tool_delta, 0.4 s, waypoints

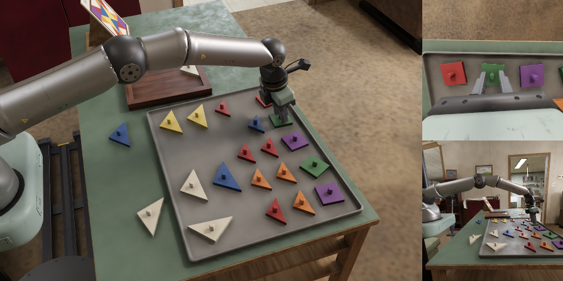R 165 768 859, 21 97 9, 39 0 -92, 28. Base. Camera 800, -3 71 70, 100 5 0

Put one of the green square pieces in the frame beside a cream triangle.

R500500500500500500472
